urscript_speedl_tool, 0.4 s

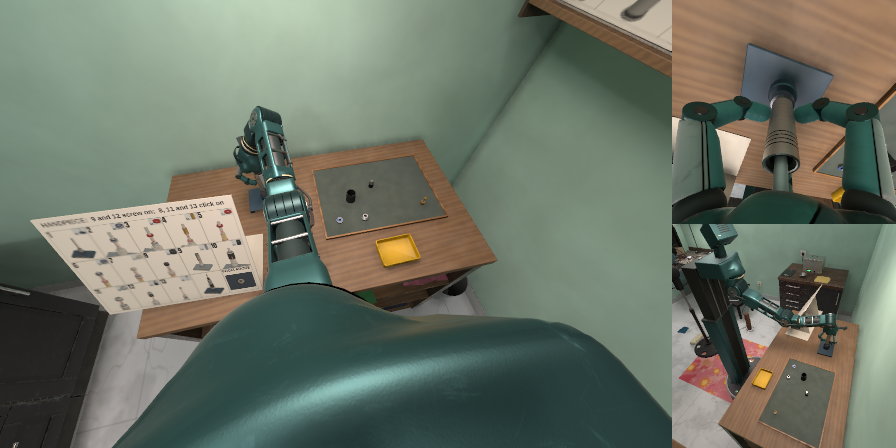R -250 589 514, 0 100 0, 100 0 5, 29, tips 0 -26 136, 19 11 136, -19 11 135. Base. Camera 1493, 0 86 52, 100 0 0

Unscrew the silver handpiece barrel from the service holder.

speedl(in_tool([0.000, 0.000, 0.000, 0.00, 0.00, 1.92]), a=5)
rq_move(202)
set_thumb([0.000, 0.006, 0.001])
set_index([0.001, 0.001, 0.002])
set_middle([-0.002, 0.001, 0.002])
set_base([0.000, 0.000, 0.000])
